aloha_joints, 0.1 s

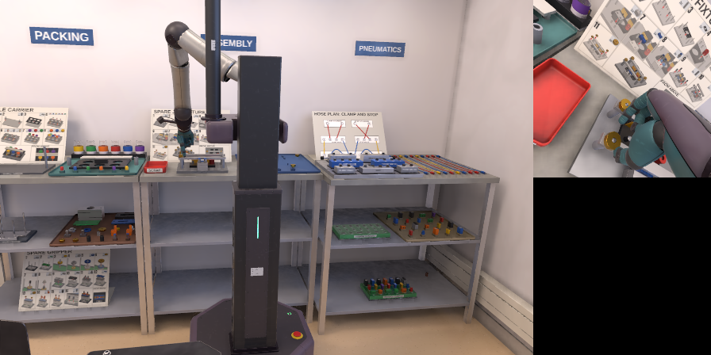R joints -71 58 -30 110 58 -7 0, 441 291 86, -1 -1 -100, 100 0 -1, 22, tips 5 20 124, 15 70 125, 6 43 74, -10 40 66, -21 39 59. Torso joints 837. Base. Camera -1489 185 472, 96 -15 -25, -15 -99 3
[-1.238, 1.006, -0.516, 1.915, 1.006, -0.129, -0.006, 0.22, 0.005, 0.020, 0.124, 0.015, 0.070, 0.125, 0.006, 0.043, 0.074, -0.010, 0.040, 0.066, -0.021, 0.039, 0.059, 0.837, 0.000, 0.000, 0.000]

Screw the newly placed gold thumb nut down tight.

[-1.402, 1.044, -0.609, 1.922, 1.114, -0.069, 0.018, 0.19, 0.017, 0.024, 0.124, 0.015, 0.070, 0.125, 0.006, 0.044, 0.074, -0.010, 0.040, 0.066, -0.021, 0.039, 0.059, 0.837, 0.000, 0.000, 0.000]
